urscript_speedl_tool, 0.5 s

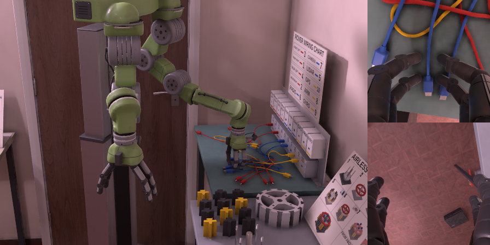R -153 654 1141, 0 100 0, 96 0 -29, 126, tips 18 -74 147, 18 74 147, -18 74 147, -18 -74 147. L 232 904 1802, -1 100 0, 27 0 -96, 22, tips 18 19 146, 18 -19 146, -18 -19 146, -18 19 146. Base. Camera 918, 0 37 93, 100 -1 0

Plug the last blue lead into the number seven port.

speedl(in_tool([0.000, 0.000, 0.000, 0.00, 0.00, 0.00]), a=5) # right
rq_move(0) # right
set_thumb([0.000, 0.000, 0.000]) # right
set_index([0.000, 0.000, 0.000]) # right
set_middle([0.000, 0.000, 0.000]) # right
set_ring([0.000, 0.000, 0.000]) # right
speedl(in_tool([-0.012, -0.001, 0.002, 0.00, 0.00, 0.00]), a=5) # left
rq_move(209) # left
set_thumb([0.000, 0.000, 0.000]) # left
set_index([0.000, 0.000, 0.000]) # left
set_middle([0.000, 0.000, 0.000]) # left
set_ring([0.000, 0.000, 0.000]) # left
set_base([0.000, 0.000, 0.000])
